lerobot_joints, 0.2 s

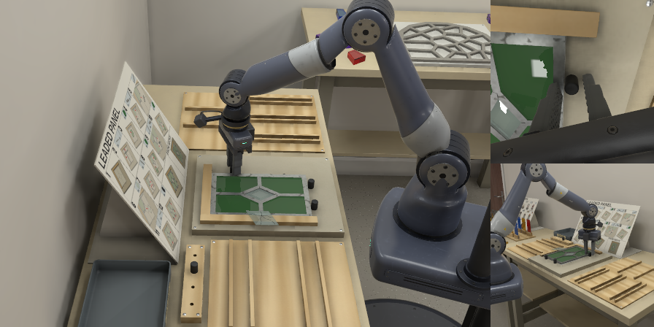R joints -3 40 81 0 58 -36, 544 25 23, 0 0 -100, 63 -77 0, 28. Torso joints 455. Base. Camera 162 1225 966, 23 -77 -60, -95 -31 4
{"j1.pos": -2.9, "j2.pos": 40.4, "j3.pos": 81.2, "j4.pos": -0.1, "j5.pos": 58.2, "j6.pos": -36.3, "grip.pos": 25, "t1.pos": 455.0, "forward.pos": 0.0, "left.pos": 0.0, "turn_left.pos": 0.0}

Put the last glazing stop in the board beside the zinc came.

{"j1.pos": -3.0, "j2.pos": 39.7, "j3.pos": 80.8, "j4.pos": -0.1, "j5.pos": 59.4, "j6.pos": -36.2, "grip.pos": 25, "t1.pos": 455.0, "forward.pos": 0.0, "left.pos": -0.1, "turn_left.pos": 0.0}
